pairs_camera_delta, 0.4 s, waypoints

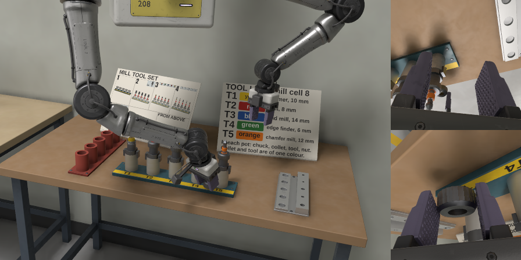R 41 171 1342, 23 75 62, -72 -30 63, 42. L 232 -40 1449, -6 92 38, 71 31 -63, 50. Base. Camera 736, 6 -92 -38

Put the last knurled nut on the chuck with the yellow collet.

R: position x=-50 y=-132 z=-16 rotation rx=+1.2 ry=-15.3 rz=-6.2 grip=-9 | L: position x=+0 y=+0 z=+0 | base forward=+0 left=+0 turn_left=+0.0
